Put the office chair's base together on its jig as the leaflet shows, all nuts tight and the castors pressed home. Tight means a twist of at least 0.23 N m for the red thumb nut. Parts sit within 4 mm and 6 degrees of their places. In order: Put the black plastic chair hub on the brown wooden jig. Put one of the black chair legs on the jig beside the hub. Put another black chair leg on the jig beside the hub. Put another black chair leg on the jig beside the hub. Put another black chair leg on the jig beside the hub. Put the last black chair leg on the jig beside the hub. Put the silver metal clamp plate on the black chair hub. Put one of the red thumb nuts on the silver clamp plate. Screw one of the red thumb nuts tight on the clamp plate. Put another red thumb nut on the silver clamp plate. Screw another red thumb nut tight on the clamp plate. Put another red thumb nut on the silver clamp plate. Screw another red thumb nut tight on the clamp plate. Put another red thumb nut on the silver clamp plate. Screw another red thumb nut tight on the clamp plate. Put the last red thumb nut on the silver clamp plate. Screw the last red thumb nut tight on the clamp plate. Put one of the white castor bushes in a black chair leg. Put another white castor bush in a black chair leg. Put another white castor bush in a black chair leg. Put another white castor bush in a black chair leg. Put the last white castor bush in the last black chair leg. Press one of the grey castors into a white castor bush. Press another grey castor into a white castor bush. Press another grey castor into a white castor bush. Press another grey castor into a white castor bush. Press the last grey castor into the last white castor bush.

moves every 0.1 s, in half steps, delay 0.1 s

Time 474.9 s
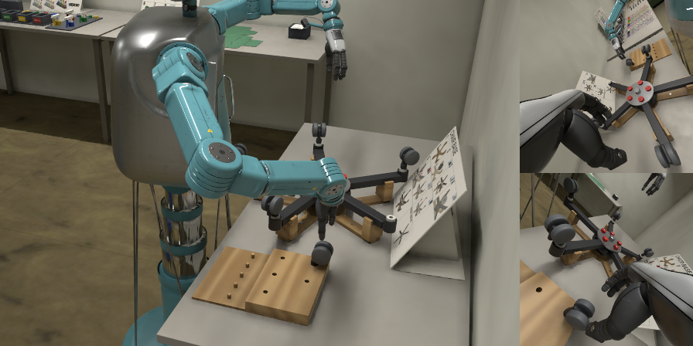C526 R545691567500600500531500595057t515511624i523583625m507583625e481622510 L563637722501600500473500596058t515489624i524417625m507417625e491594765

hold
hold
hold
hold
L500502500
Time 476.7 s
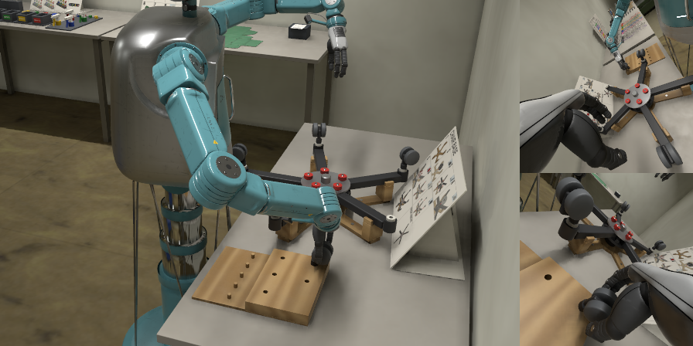C526 R544708567500600500531500595057t515511624i523583625m507583625e482631515 L563636722500600500476500597058t515489624i524417625m507417625e493594764

R500500500t500503500i500497500m500497500
Rt500505500i500495500m500495500
Rt500505500i500495500
Rt500504500i500495500m500495500
Rt500504500i500495500m500495500
Rt500504500i500495500m500495500
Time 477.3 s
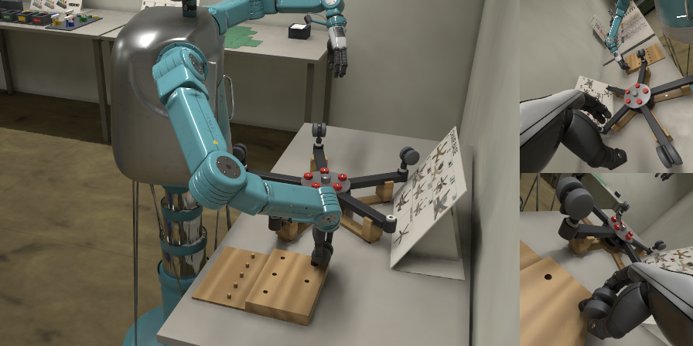C526 R544708567500600500531500595047t515515624i523577625m507577625e482631515 L563636722500600500476500597058t515489624i524417625m507417625e493594764

Rt499500500i501500500m499500500
Rt500508499i500497500m499497499
Rt501517497i499493499m499493498
Rt502522495i499490498m500490497
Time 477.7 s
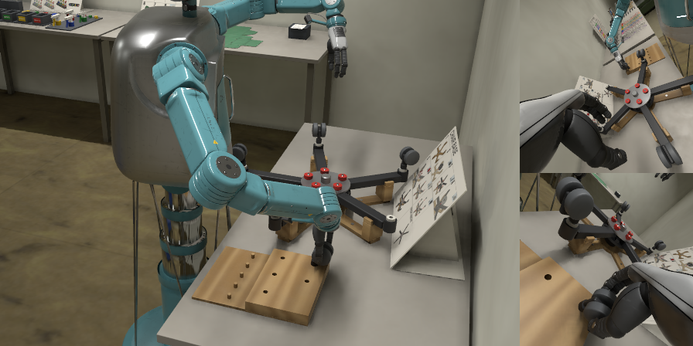C526 R544708567500600500531500595044t515516625i524575626m506576625e482631515 L563636722500600500476500597058t515489624i524417625m507417625e493594764

Rt502520496
R500496500t502521496i499488498m500488497
R500472500
R505448503
